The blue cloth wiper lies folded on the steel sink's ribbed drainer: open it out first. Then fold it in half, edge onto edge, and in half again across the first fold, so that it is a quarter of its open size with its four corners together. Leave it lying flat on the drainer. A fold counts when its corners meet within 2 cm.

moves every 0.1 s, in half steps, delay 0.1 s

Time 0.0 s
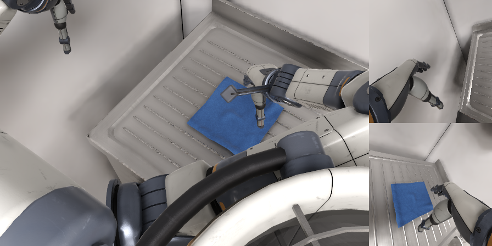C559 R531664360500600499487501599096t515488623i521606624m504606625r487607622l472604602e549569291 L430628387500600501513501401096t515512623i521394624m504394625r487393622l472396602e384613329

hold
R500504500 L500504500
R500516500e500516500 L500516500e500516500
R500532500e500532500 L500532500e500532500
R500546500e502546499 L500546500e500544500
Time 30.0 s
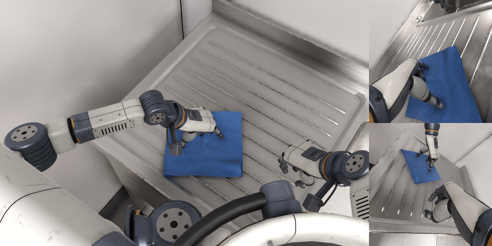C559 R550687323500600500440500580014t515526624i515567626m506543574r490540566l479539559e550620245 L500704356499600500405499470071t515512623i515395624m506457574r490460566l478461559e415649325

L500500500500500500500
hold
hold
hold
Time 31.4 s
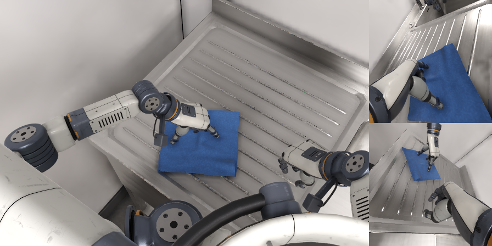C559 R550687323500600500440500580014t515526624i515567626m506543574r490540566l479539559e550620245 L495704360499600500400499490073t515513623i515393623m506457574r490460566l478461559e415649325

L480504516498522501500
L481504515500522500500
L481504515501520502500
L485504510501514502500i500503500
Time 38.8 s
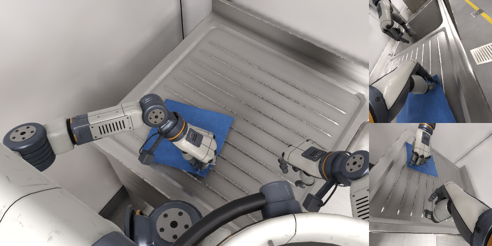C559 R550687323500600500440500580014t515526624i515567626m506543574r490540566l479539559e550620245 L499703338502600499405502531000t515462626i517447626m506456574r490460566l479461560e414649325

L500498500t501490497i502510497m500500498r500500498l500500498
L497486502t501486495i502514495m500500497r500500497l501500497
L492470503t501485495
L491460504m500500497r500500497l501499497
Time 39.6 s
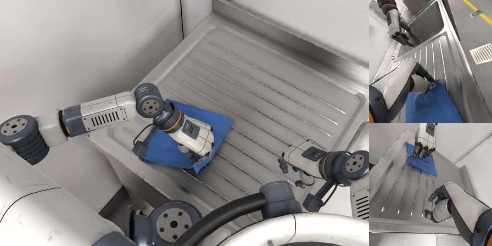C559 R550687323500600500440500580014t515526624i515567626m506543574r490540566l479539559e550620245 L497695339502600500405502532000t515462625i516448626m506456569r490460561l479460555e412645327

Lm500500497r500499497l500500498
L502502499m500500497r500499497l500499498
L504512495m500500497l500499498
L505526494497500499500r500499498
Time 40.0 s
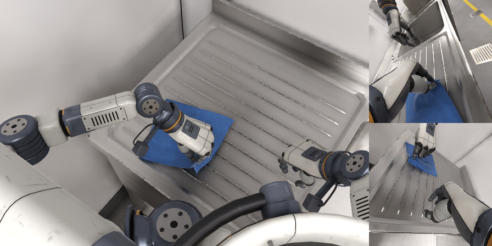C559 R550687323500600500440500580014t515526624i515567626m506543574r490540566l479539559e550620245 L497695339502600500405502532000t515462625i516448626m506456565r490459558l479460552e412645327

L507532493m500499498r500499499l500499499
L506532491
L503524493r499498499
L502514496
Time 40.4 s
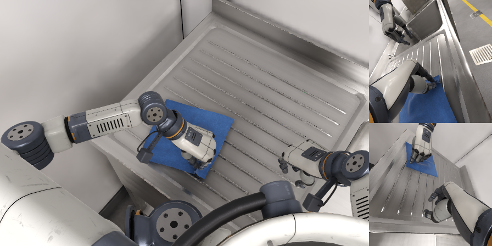C559 R550687323500600500440500580014t515526624i515567626m506543574r490540566l479539559e550620245 L498701337502600499405502532000t515462625i516448626m506455563r490458556l478458551e414648326

L502506499
hold
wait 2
Lt501492497i501507498m500501502r500501502l500501501
Lt501504499i500494500m500502507r501503503l501501504
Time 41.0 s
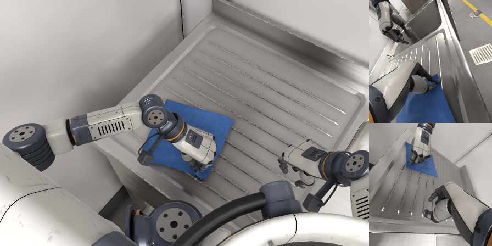C559 R550687323500600500440500580014t515526624i515567626m506543574r490540566l479539559e550620245 L499703337502600499405502532000t515462625i516448626m506455563r490457556l478458551e414649325

Lt500513499i498482501m500500508r500502508l501502507
Lt500515499i498481499m500499508r500501505l501501504
Lm500500505r500500504
Lt500505500i500495499m500501504r500500502l500500502
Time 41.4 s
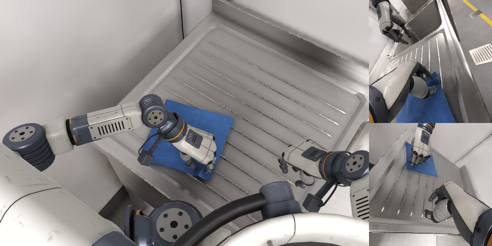C559 R550687323500600500440500580014t515526624i515567626m506543574r490540566l479539559e550620245 L499703337502600499405502532014t515474624i515432626m506456572r490460563l479460557e414649325

Lm500500501r500500502
Lm500500501r500500502
Lr500500502l500500501
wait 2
L506500491502510503500l501501501
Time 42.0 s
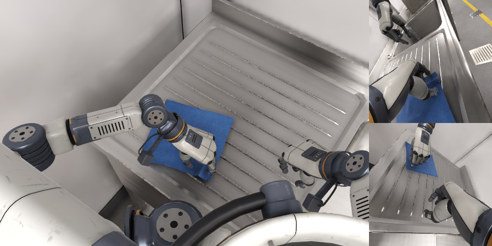C559 R550687323500600500440500580014t515526624i515567626m506543574r490540566l479539559e550620245 L499703337502600499405502532018t515476624i515430625m506456574r490460566l478460559e414649325

L512498482505520507500
L510498486503516505500
hold
hold
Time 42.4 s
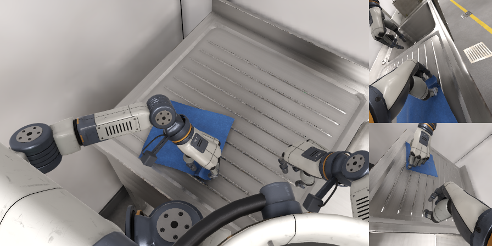C559 R551687323500600500440500580014t515526624i515567626m506543574r490540566l479539559e550620245 L500702335499600501409498541018t515476624i515430625m506456574r490460566l479461560e418648324

hold
Lt500502500i500499500
L502502499
L503504498
L503506498
L502508499
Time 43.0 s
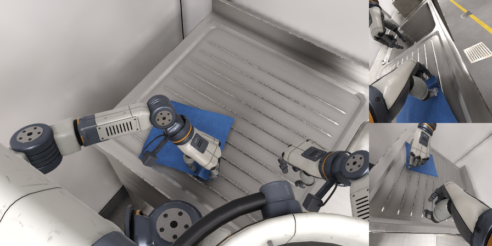C559 R550687323500600500440500580014t515526624i515567626m506543574r490540566l479539559e550620245 L501703334499600501409498541020t515478624i515429625m506456574r490460566l479461560e419649324

L500508500
L500508500
L500500500
hold
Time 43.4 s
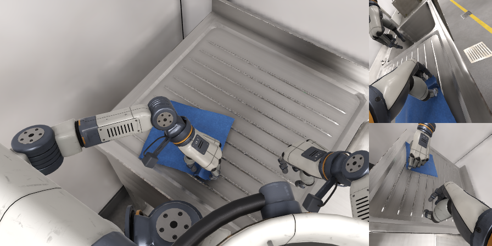C559 R550687323500600500440500580014t515526624i515567626m506543574r490540566l479539559e550620245 L501704334499600501409499541021t515479624i515429625m506456574r490460566l479461560e419649324

hold
hold
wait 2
L498500501
L497500502501500504500
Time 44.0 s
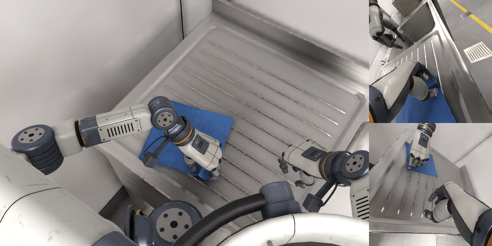C559 R550687323500600500440500580014t515526624i515567626m506543574r490540566l479539559e550620245 L501704334499600501409498541021t515478624i515429625m506456574r490460566l479461560e419649324

L498502504t501500500
hold
L500504500501502502500
hold
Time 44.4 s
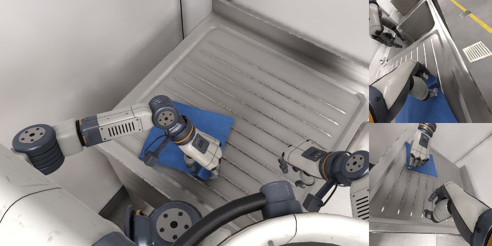C559 R550687323500600500440500580014t515526624i515567626m506543574r490540566l479539559e550620245 L500704335497600501409497542020t515478624i515429625m506456574r490460566l479461560e420648324

Li499499500
Lt499500500
hold
Li499498501
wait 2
L498504501
L498502501500498500500i500497500
L498498501
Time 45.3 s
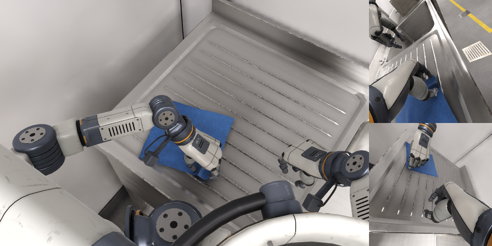C559 R550687323500600500440500580014t515526624i515567626m506543574r490540566l479539559e550620245 L500704335497600501409496542020t515478624i515429626m506456574r490460566l479461560e420648324

L498494501499498498500
L495494503
L493496505i500501500
L495500503
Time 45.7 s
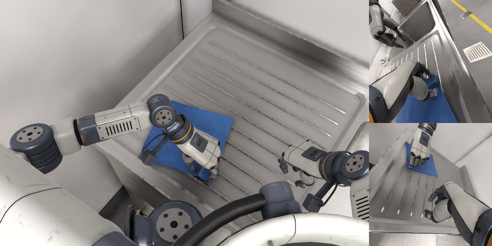C559 R550687323500600500440500580014t515526624i515567626m506543574r490540566l479539559e550620245 L499703335497600501409497541022t515478624i515426626m506456574r490460566l479461560e418648324

Li500502500
hold
hold
L502502499
L502506499502502499500
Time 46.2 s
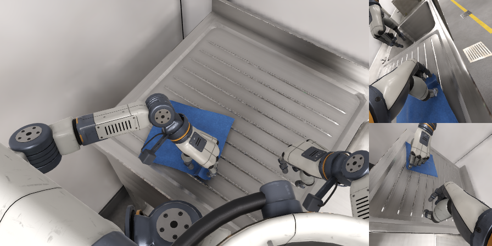C559 R550687323500600500440500580014t515526624i515567626m506543574r490540566l479539559e550620245 L499703335497600501409497541021t515478624i515428626m506456574r490460566l479461560e418648324

L502510499
L502510499
L500500500
Li500499500
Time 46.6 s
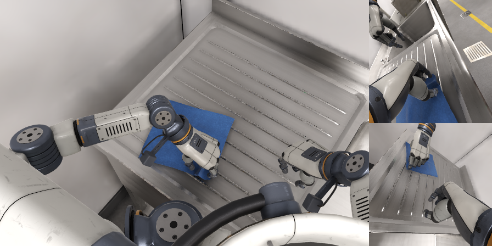C559 R550687323500600500440500580014t515526624i515567626m506543574r490540566l479539559e550620245 L499703335498600501409498542021t515478624i515429625m506456574r490460566l479461560e418649324

Li500499500
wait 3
Lt501502500i500497500
L498502501499502498500t500514500i500483500
L495502503496502498500t500526500i500468498
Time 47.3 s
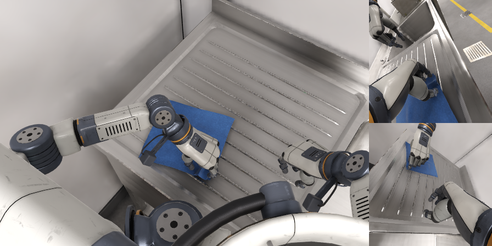C559 R550687323500600500440500580014t515526624i515567626m506543574r490540566l479539559e550620245 L499704335498600501409498542022t515479624i515427625m506456574r490460566l479461560e418649324

L493504505497502499500t500526500i501465497
L495504503500504500500i501472494
L495502503t500509499i500496500
L495504503499504498500t500504499i499507503
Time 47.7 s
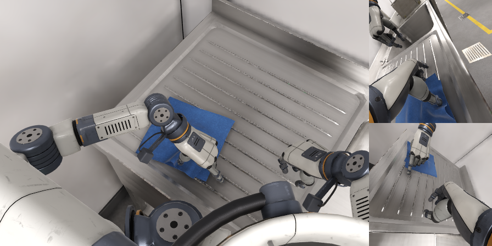C559 R550687323500600500440500580014t515526624i515567626m506543574r490540566l479539559e550620245 L498704336499600500410499544070t515507624i516388621m506456574r490460566l479461560e418649324

L495504503i499511504
L495502503500504500500
L495504506t501500500
L495502506500504500500t501499500
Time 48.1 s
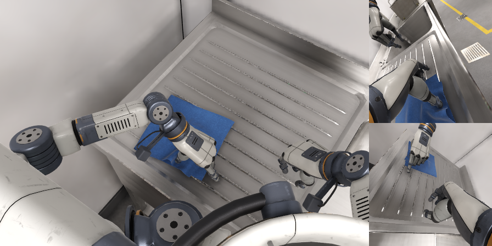C559 R550687323500600500440500580014t515526624i515567626m506543574r490540566l479539559e550620245 L497704337499600500411499546067t515510624i515399625m506456574r490460566l479461560e418650324

L495502503t500498500i500501500
L496504505499502498500t500497500
L495504506499504498500
L493504505
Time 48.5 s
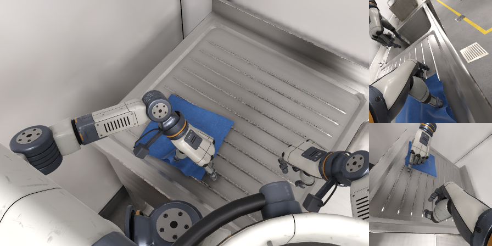C559 R550687323500600500440500580014t515526624i515567626m506543574r490540566l479539559e550620245 L496704338499600500412500548065t516508624i515400625m506456574r490460566l479461560e418650324

L495504503500504500500t499498500
L495504506500504500500t499498501
L495502506500504500500
L495504506499504498500
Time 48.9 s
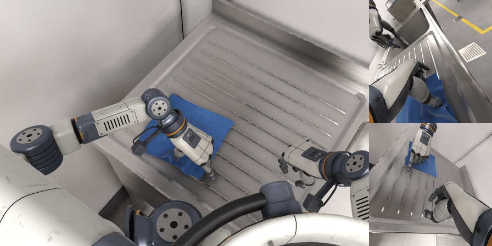C559 R550687323500600500440500580014t515526624i515567626m506543574r490540566l479539559e550620245 L495704339499600500414499551063t516506624i515400625m506456574r490460566l479461560e418649324

L496504505499504498500
L495504503500504500500t498500500
L495504506
L495504506499504498500
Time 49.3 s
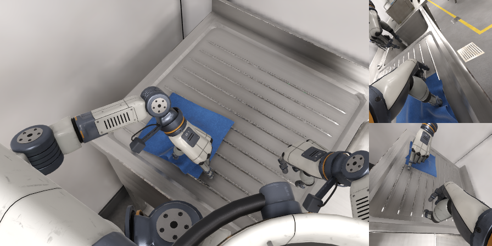C559 R550687323500600500440500580014t515526624i515567626m506543574r490540566l479539559e550620245 L494704339499600500415499553063t515506624i515400625m506456574r490460566l479461560e419649324

L496504505
L499504503499504498500
hold
hold
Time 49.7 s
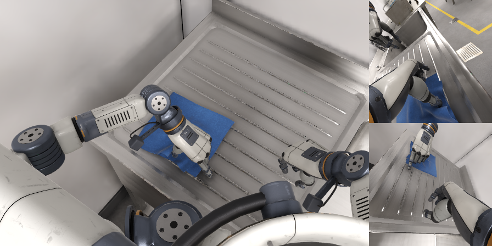C559 R550687323500600500440500580014t515526624i515567626m506543574r490540566l479539559e550620245 L494704340499600500417499555064t514507624i515400625m506456574r490460566l479461560e419649324

Lt500499500
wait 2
L498492501t500488500i500512500
L498480501t500487500i500513500
L498472501t500488500i500512500
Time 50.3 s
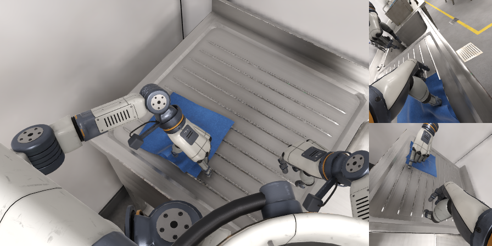C559 R550687323500600500440500580014t515526624i515567626m506543574r490540566l479539559e550620245 L494703340499600500417499555054t515501625i515407626m506456574r490460566l479461560e419649324

L495472503t500488500i500511500e490482510
L488478508502500499500t500487500i500513500e485480513
L482486512t500488500i500512500e481486511
L479492515t500490500i500512500e481492508
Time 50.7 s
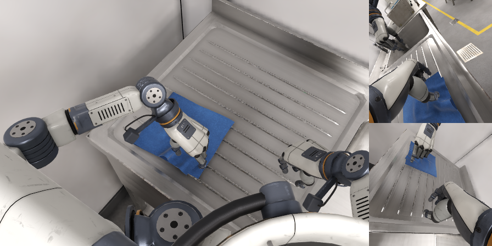C559 R550687323500600500440500580014t515526624i515567626m506543574r490540566l479539559e550620245 L491697342500600501417499555029t515484624i515424625m506456574r490460566l479461560e415645327

L479496515t500491500i500505500e485496506
L477498516t500497500
L477500516499500498500t501498499i501506499m500500499r500500499l500500499
L475500517t500498500i500502500m499500500r500501500
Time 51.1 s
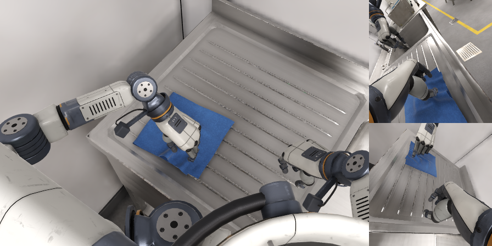C559 R550687323500600500440500580014t515526624i515567626m506543574r490540566l479539559e550620245 L487697345500600501417500555019t515477624i515429625m506456574r490460566l479461560e413644327

L477500516t500497499i500504499m500500499r500500499
L477500516t501492499i501506499m500500497r500499498l500499498
L477502516t500499500i500501500m500500501r500499500l500500501
L477504516t500497500i500504500m500500499r500500499l500500499
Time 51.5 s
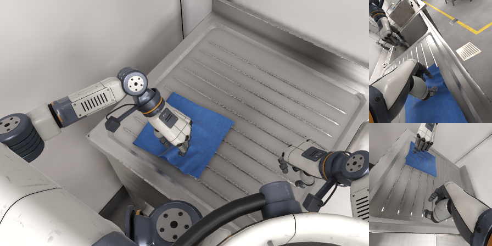C559 R550687323500600500440500580014t515526624i515567626m506543574r490540566l479539559e550620245 L482697348501600500417500555011t515472623i516435624m506456572r490460565l479461558e409644328

L479508515t500503501i499496501m500500502r500500502l500500501
L485508513
L491508508
hold
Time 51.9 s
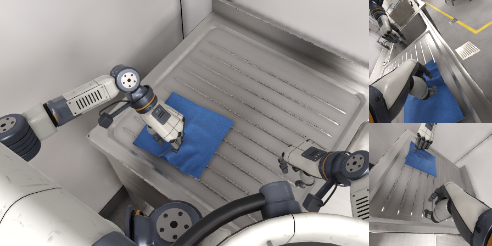C559 R550687323500600500440500580014t515526624i515567626m506543574r490540566l479539559e550620245 L478698351501600500417501555014t515474624i515432625m506457574r490460566l478461559e407645328

L498502501t500501500
hold
hold
L509506492
L514514485500502500500
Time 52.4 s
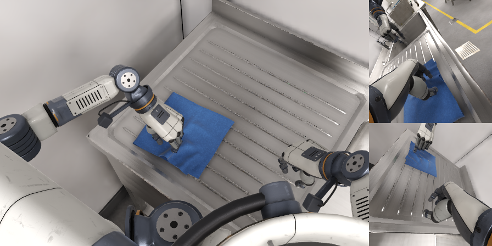C559 R550687323500600500440500580014t515526624i515567626m506543574r490540566l479539559e550620245 L478699351500600500417500555015t515475624i515432625m506457574r490459566l478461559e407645328

L511520488
L505518497
L500512500
hold
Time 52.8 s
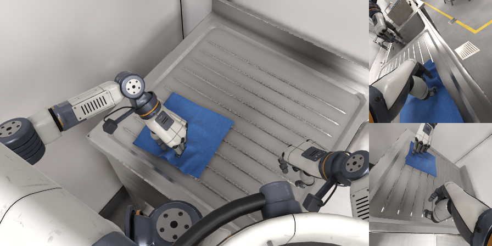C559 R550687323500600500440500580014t515526624i515567626m506543574r490540566l479539559e550620245 L480703349501600500417500556015t515475624i515432625m506457574r490459566l478461559e409647327

hold
hold
L501500502501498502500t500495500i500505500
hold
L500498500i500505500
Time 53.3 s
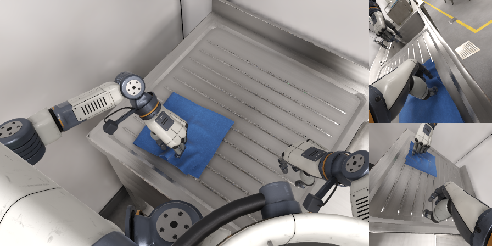C559 R550687323500600500440500580014t515526624i515567626m506543574r490540566l479539559e550620245 L480703350500600500417500555011t515472624i515435626m506457574r490459566l478461559e409647327

Lt499496500i500506500
Lt500496500
Li501506500
Lt500496500i501506500
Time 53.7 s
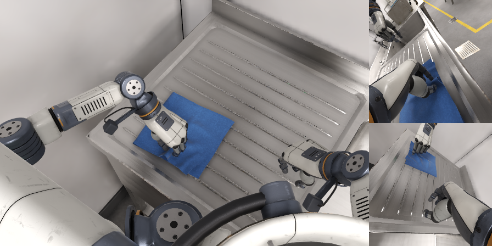C559 R550687323500600500440500580014t515526624i515567626m506543574r490540566l479539559e550620245 L480703350500600501417500555003t515467624i516441626m506457574r490459566l478461559e409647327

Lt500496500i501506500
Lt500496500i501506500
Lt500496500i501506499
Lt500496500i501506498
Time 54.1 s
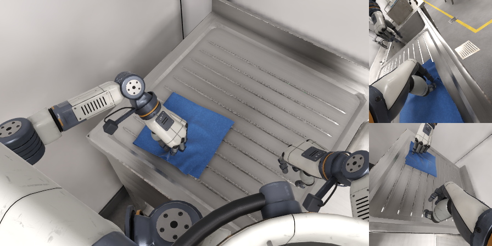C559 R550687323500600500440500580014t515526624i515567626m506543574r490540566l479539559e550620245 L480703350500600501417500555000t515464624i517446626m506457574r490459566l478461559e409647327

Lt500495500i501505498
L497490502t500494500
L493480505t500493499i500504499
L491474508i500502500
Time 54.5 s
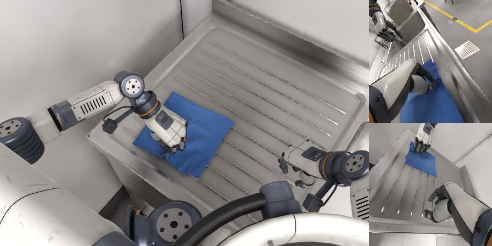C559 R550687323500600500440500580014t515526624i515567626m506543574r490540566l479539559e550620245 L479701350500600501417499555000t515462625i517448626m506457574r490459566l478461559e408647327

L491476508t500492497i500505498m500500499r500500499
L495486503t501489496i501509497m500500497r500500497l501500497
L498494501498500501500
Lt501487496i501508497m500500497r500500497
